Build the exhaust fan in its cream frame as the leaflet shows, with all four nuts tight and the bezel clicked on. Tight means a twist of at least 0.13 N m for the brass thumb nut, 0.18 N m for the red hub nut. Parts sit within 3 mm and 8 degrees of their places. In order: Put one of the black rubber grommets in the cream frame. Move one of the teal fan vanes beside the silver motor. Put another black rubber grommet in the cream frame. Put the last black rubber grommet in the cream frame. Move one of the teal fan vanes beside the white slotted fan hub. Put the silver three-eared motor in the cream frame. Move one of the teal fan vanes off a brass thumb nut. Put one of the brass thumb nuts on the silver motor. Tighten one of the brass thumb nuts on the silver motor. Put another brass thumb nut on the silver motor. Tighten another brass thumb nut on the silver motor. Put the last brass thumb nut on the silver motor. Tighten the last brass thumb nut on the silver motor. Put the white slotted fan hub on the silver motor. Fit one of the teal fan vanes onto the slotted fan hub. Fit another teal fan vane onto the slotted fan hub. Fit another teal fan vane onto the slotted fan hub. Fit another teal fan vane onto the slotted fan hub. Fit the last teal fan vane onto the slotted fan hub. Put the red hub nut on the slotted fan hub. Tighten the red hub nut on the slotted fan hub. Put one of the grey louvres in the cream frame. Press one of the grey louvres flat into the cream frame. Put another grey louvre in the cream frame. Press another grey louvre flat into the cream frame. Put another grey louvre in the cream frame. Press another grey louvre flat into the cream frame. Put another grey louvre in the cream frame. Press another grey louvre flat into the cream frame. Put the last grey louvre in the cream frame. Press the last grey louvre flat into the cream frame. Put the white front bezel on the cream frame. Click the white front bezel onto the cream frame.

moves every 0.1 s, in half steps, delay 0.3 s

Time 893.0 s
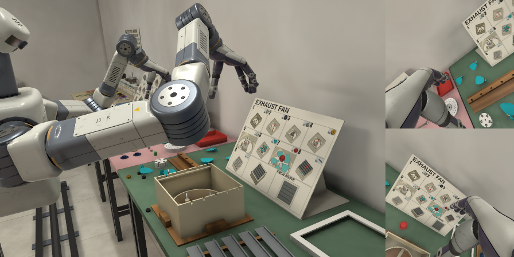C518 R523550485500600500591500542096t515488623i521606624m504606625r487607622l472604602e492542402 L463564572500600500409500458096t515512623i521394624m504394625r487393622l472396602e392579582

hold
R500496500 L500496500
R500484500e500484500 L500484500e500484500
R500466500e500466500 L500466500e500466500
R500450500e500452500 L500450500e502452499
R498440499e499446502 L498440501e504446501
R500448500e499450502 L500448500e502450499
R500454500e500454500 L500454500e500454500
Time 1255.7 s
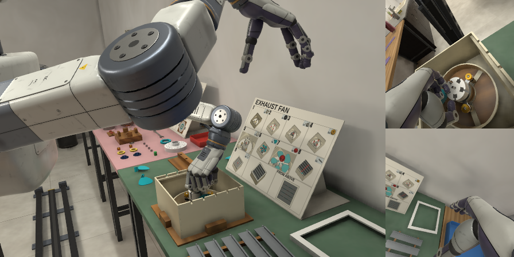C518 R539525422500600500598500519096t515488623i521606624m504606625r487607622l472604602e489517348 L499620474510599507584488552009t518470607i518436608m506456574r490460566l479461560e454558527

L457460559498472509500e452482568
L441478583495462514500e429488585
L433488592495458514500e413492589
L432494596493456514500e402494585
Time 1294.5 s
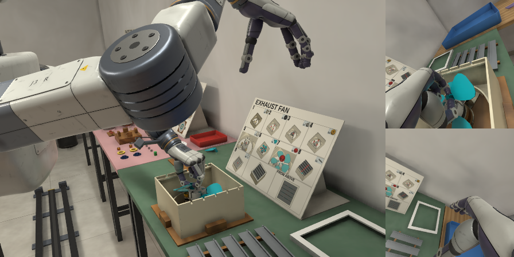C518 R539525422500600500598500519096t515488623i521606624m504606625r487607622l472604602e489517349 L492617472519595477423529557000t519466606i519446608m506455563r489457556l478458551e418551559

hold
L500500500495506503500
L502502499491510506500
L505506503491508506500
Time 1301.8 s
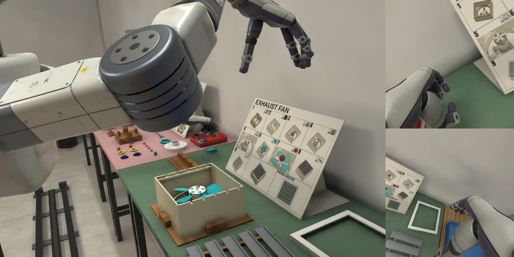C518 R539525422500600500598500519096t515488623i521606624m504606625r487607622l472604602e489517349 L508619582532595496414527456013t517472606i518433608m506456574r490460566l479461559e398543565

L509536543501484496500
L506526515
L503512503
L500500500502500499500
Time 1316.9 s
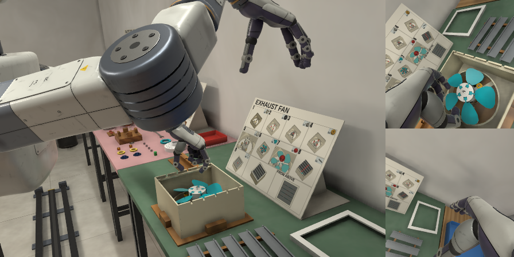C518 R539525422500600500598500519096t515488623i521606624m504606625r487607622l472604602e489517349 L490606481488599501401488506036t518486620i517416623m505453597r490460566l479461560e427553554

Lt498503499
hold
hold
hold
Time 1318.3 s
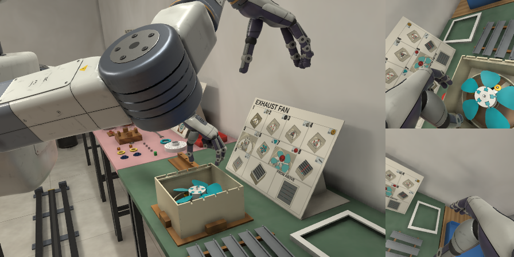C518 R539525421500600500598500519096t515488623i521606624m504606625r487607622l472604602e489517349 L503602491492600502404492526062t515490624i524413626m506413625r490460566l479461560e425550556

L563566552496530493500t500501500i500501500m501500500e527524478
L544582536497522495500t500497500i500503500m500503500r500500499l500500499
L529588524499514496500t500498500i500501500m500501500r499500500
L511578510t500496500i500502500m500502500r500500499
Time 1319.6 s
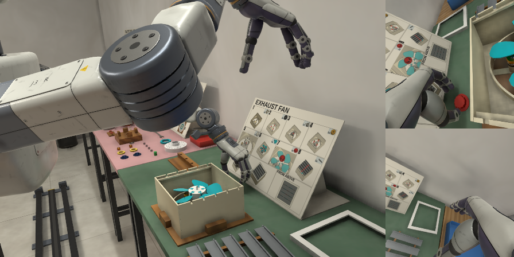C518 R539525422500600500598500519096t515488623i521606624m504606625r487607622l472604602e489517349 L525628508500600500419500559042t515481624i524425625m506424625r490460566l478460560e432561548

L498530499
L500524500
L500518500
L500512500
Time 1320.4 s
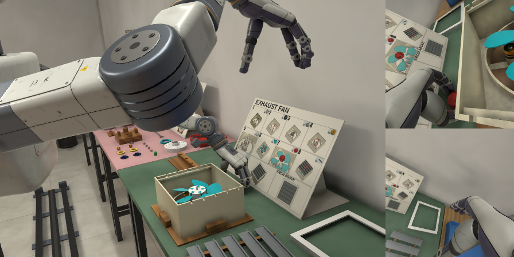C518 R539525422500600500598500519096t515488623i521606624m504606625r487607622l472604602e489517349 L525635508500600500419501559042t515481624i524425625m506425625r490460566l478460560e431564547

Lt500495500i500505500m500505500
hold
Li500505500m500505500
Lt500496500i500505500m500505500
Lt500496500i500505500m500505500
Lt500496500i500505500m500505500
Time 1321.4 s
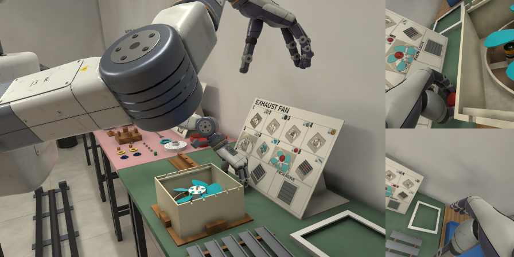C518 R539525422500600500598500519096t515488623i521606624m504606625r487607622l472604602e489517349 L525636508500600500419501559025t515474624i524434626m506434625r490460566l478460560e431564547

Lt501489497i499504498m500502498r500500498l500500498
Lt501483496i499507498m500504498r500500497l501500497
Li499508498m500506498r500500497
L500498500r500500497l501499497
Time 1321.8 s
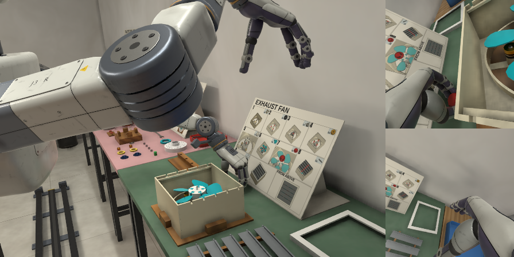C518 R539525421500600500598500519096t515488623i521606624m504606625r487607622l472604602e489517349 L525635508500600500419501559023t515475625i524436626m506438626r490460566l478460560e431564547

L500490500t502486496m499507497r500500497
L500480500r500500497l500500498
L500464500r500500497l500500498
L499448498e497472513
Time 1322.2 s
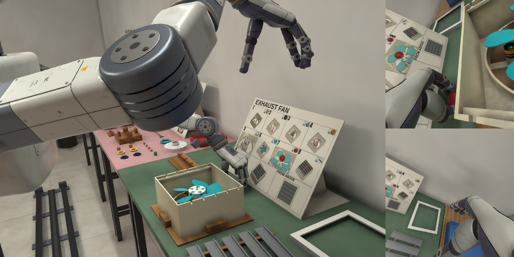C518 R539525422500600500598500519096t515488623i521606624m504606625r487607622l472604602e489517349 L525635508500600500419501559020t515472624i524436626m507437625r490460563l479460557e431564547

L500424500i499509497m500506498r500499497l500499498e496460517
L499404498500498500500e497454519
L494394493500492500500e491452523
L486398485501482502500r500499498l500499498e485456522
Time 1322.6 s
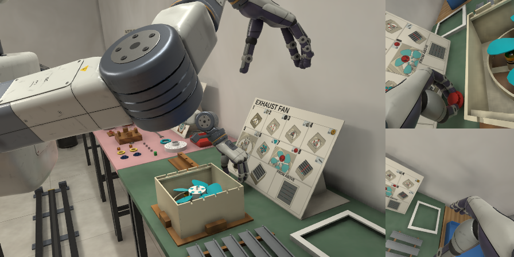C518 R539525422500600500598500519096t515488623i521606624m504606625r487607622l472604602e489517349 L525629508501600500419501559020t515472624i524436626m506438625r490460560l479460554e431561549

L470422473501464502500e478472520
L458446459501444502500
L449476447500432500500i498508498r499498499
L448496441498424501500
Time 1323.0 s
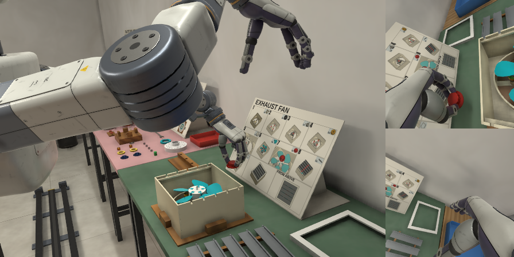C518 R539525421500600500598500519096t515488623i521606624m504606625r487607622l472604602e489517349 L523610507500600500416500554020t515472624i524436625m506438625r490459557l478459552e429552553

L445510440498420501500
L443514438500418500500
L442516436500418500500
L443516438500418500500e561546441
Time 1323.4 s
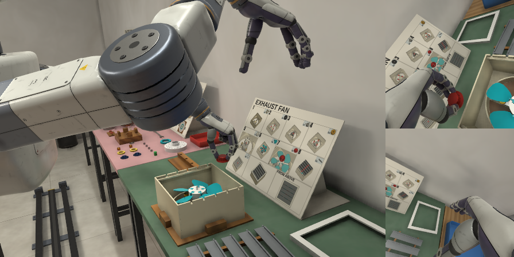C518 R539525422500600500598500519096t515488623i521606624m504606625r487607622l472604602e489517349 L514603498500600501401500515020t515472624i524436626m506438625r490457556l478458551e426551555

L443516438500418500500e568548429
L443516440501420502500e568550418
L454520452501436502500
L469526467501458504500e532532448
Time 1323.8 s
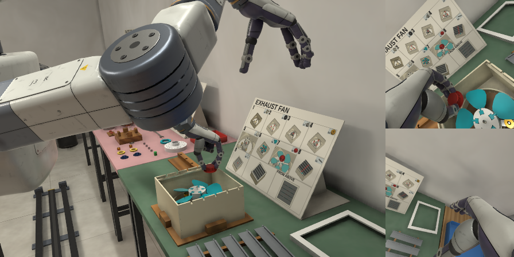C518 R539525422500600500598500519096t515488623i521606624m504606625r487607622l472604602e489517349 L503606486501600500408501461020t515472624i524436626m506438625r490457556l478458551e434560547

L483524484501478504500e518514473
Le510502489
hold
hold
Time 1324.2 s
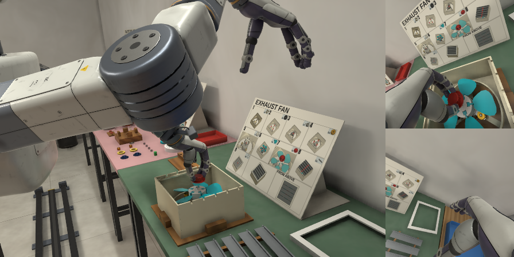C518 R539525421500600500598500519096t515488623i521606624m504606625r487607622l472604602e489517349 L494609477501600500433501426020t515472624i524436626m506438625r490457556l478458551e443568534

hold
hold
L500502500
L498506501499500496500
L498512501500500492500
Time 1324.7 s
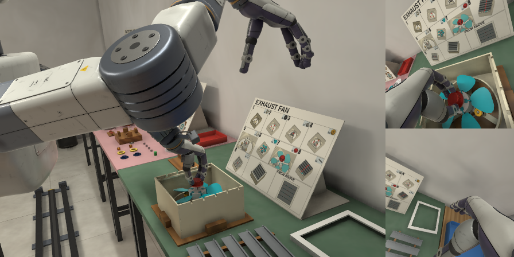C518 R539525421500600500598500519096t515488623i521606624m504606625r487607622l472604602e489517349 L493611476500600500435500424020t515472624i524436626m506438625r490457556l478458551e445568533

L498514501
L500514500
L500512500
L500512500
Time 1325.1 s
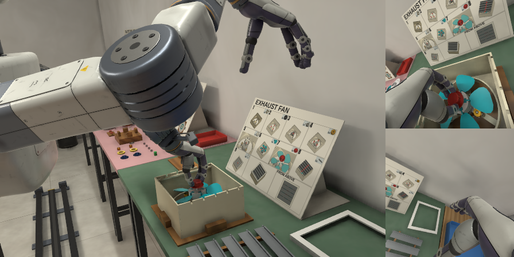C518 R539525422500600500598500519096t515488623i521606624m504606625r487607622l472604602e489517349 L493612476504600500435502424020t515472624i524436626m506438625r490457556l478458551e444569533

L500508500
hold
hold
hold
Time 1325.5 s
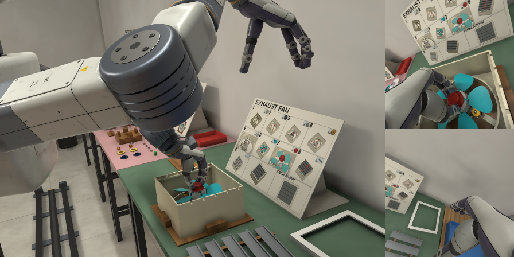C518 R539525421500600500598500519096t515488623i521606624m504606625r487607622l472604602e489517349 L493614476504600500435503424020t515472624i524436626m506438625r490457556l478458551e443570533

L500502500501522502500
L502500499501548504500e481470538
L504500501502582506500
L504500501500608506500
L502500499501622504500e432440582
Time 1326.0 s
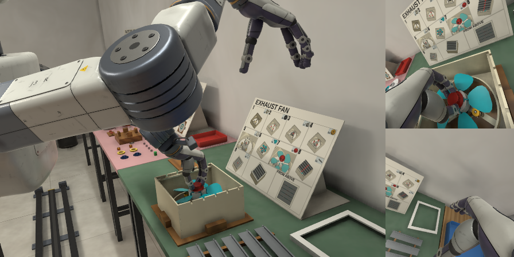C518 R539525421500600500598500519096t515488623i521606624m504606625r487607622l472604602e489517349 L493615476504600500432503426020t515472624i524436626m506438625r490457556l478458551e443570534

L502502499500624500500
L501502498498616499500
L499502498498604501500e468438537
L499502498498594501500e495430520
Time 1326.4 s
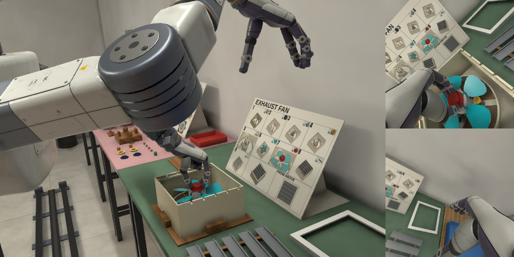C518 R539525422500600500598500519096t515488623i521606624m504606625r487607622l472604602e489517349 L494614476499600500402500482020t515472624i523436626m506439625r490457556l478458551e434560547

L499500498498580501500e516420506
L499500498498572501500e526420497
L500500500500566500500
L501500502500566500500
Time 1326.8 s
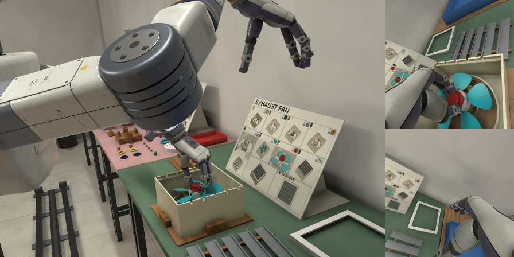C518 R539525422500600500598500519096t515488623i521606624m504606625r487607622l472604602e489517349 L494615476500600501415499552020t515472624i523436626m506438625r490457556l478458551e427548555

L500502500500568500500
L500500500500572500500t500486496i499509497m500505498
L500500500500578500500e529524478
L500502500500594500500
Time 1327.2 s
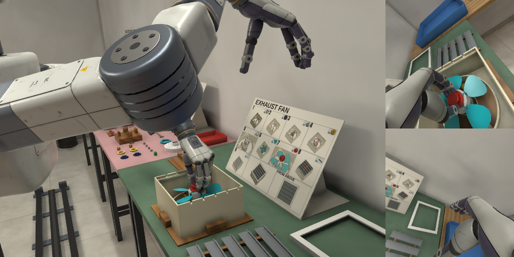C518 R539525421500600500598500519096t515488623i521606624m504606625r487607622l472604602e489517349 L494615476500600500447500585020t516472624i523436626m506438625r490457556l478458551e432537554

L500502500500612500500e565522446
L498502501500624500500
L498502501500626500500
L498502501502628499500e579500413
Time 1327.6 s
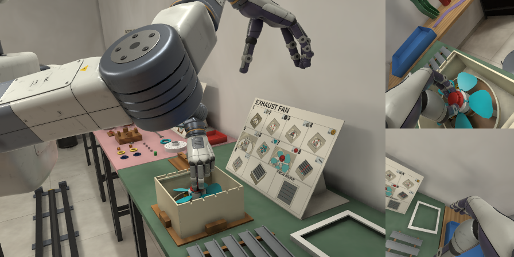C518 R539525422500600500598500519096t515488623i521606624m504606625r487607622l472604602e489517349 L494615475500600500498500600020t516471624i524436626m506438625r490457556l478458551e437542549

L498502501502628499500
L498502501502626499500
L499500502502614499500e545490433
L501500502502574499500
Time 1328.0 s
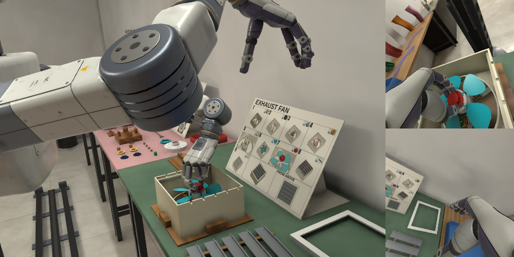C518 R539525421500600500598500519096t515488623i521606624m504606625r487607622l472604602e489517349 L494615475500600499573501568020t515472624i524436625m506438625r490457556l478458551e452545535

L501500502502530499500
hold
hold
L501502502500498500500i499508498m500505498
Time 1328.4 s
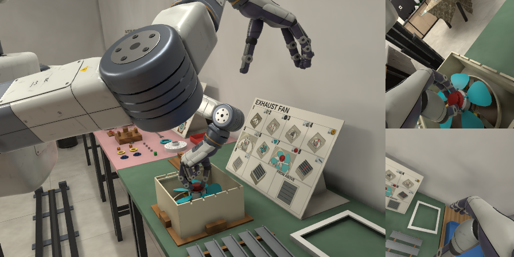C518 R539525421500600500598500519096t515488623i521606624m504606625r487607622l472604602e489517349 L493615475500600499600500502020t514472624i524436625m506438625r490457556l478458551e461543522

L501500502500490500500t501494499i500504499m500502499
L501500502500476500500t500501500i500499500m500499500
L502502501500442500500t500502500i500498500m500498500e479502532
L502502501500408500500t500504500i500496500m500496500
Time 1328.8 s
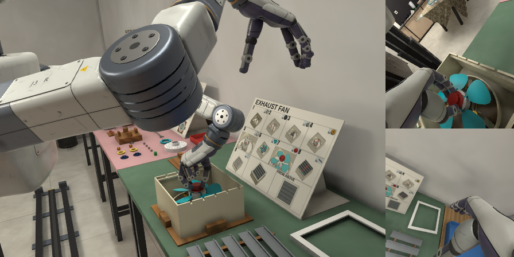C518 R539525421500600500598500519096t515488623i521606624m504606625r487607622l472604602e489517349 L493615475500600500600500500020t514472624i524436625m506438625r490457556l478458551e461543522

L502500501500388500500t501505500i500494500m500493500r500502502l500501502
L502500499500382500500t501503500m500493500r500501504l500501503e441506577
L502500499498382499500m500493500r500502507l501502506
L500500500498382499500l500501504e427490579
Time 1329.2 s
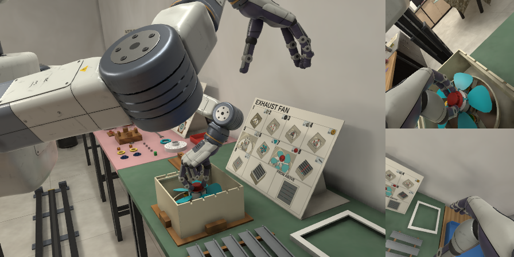C518 R539525421500600500598500519096t515488623i521606624m504606625r487607622l472604602e489517349 L493615475500600500594500533026t514475624i524434625m506435625r490457556l478458551e458544527

L500500500498382499500m500500501r500500504l500500502
L500498500498384501500m500502500r500500502l500500502
L500498500498398499500r500500502e439472551
L500496500498412499500e461456533
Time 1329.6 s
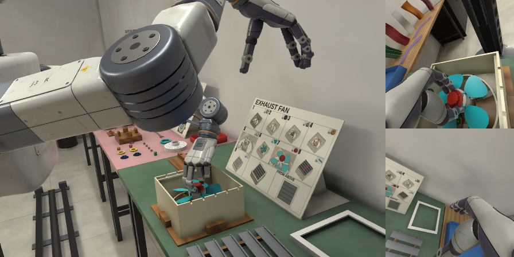C518 R539525422500600500598500519096t515488623i521606624m504606625r487607622l472604602e489517349 L494615476500600501543499590035t515478624i524429625m506427625r490459562l478460556e446544542

L500498500498420499500m500501500r500500502l501500501
L499498498498430499500
L498500499498438501500r500501501e495464505
L498498499498442501500l500501501
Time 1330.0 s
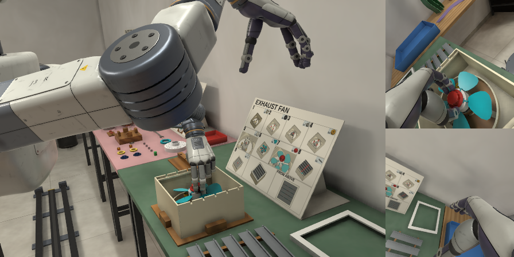C518 R539525422500600500598500519096t515488623i521606624m504606625r487607622l472604602e489517349 L494615476500600501475499597034t515478624i524429625m506429625r490459565l478460558e435539552

L498500499500442500500
L500500500500434500500
L502500501500424500500
L502500501500416500500e506548492
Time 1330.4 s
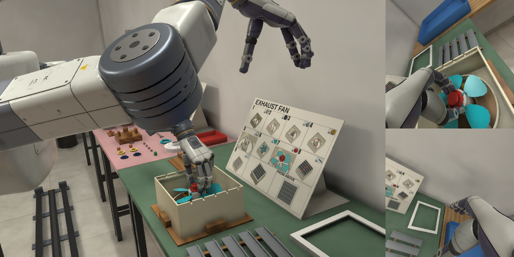C518 R539525422500600500598500519096t515488623i521606624m504606625r487607622l472604602e489517349 L494615476500600500436500577034t515478624i524429625m506429625r490460566l479460559e433532553

L502500499500402500500
L502498499500392500500e548546461
L500500500502384499500
L500500500502382499500e575544429
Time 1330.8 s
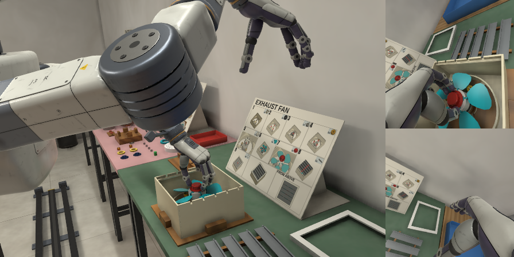C518 R539525422500600500598500519096t515488623i521606624m504606625r487607622l472604602e489517349 L493615476499600500407499538034t515478624i524429625m506429625r490460566l478461559e431540554

L499500498502382499500
L499500498502394501500
L498502499502430501500
hold
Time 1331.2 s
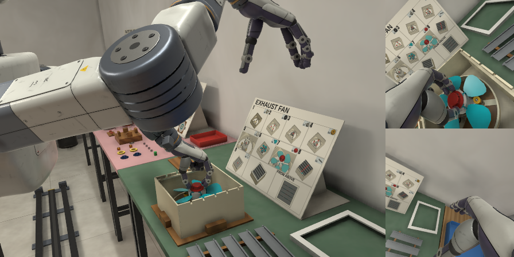C518 R539525422500600500598500519096t515488623i521606624m504606625r487607622l472604602e489517349 L494615476500600499407500464034t515478624i524429625m506429625r490460566l478461559e442549545

hold
L498500501501500502500
hold
Lt500499500i500501500m500501500
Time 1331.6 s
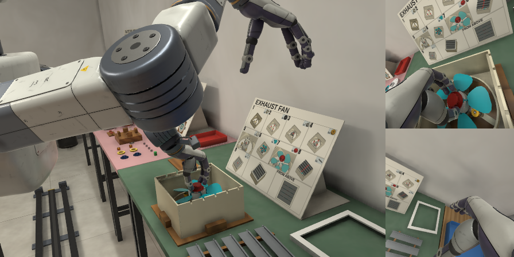C518 R539525421500600500598500519096t515488623i521606624m504606625r487607622l472604602e489517349 L494615476501600499435500424034t515478624i524429625m506429625r490460566l478461559e449556535

Lt500495500i500505500m500505500
hold
Lt500496500i500505500m500505500
Lt500501500i500505500m500505500
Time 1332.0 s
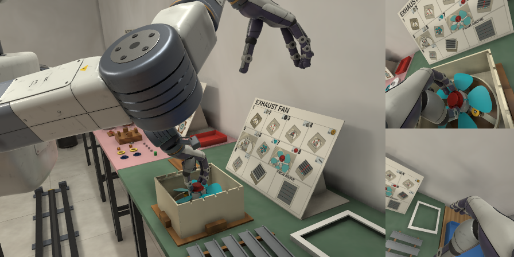C518 R539525422500600500598500519096t515488623i521606624m504606625r487607622l472604602e489517349 L493615476500600500435500424034t515478624i524429625m506429625r490460566l478461559e450556534

Li500505500m500505500
Li500506500m500501500
Lt501495499i499502499m500502499
Lt501488498i499504498m500504498r500500497l501500498
